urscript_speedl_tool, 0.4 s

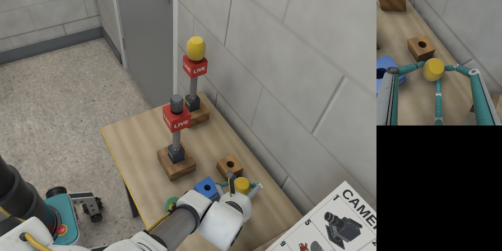R 203 830 431, 38 67 64, 86 0 -51, 50, tips 0 -49 202, 20 9 200, -20 9 200. Camera 864, 3 77 63, 100 -3 0

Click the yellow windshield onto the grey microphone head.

speedl(in_tool([0.131, -0.009, -0.119, 0.00, 0.00, 0.00]), a=5)
rq_move(204)
set_thumb([0.000, 0.000, 0.000])
set_index([0.000, 0.000, 0.000])
set_middle([0.000, 0.000, 0.000])
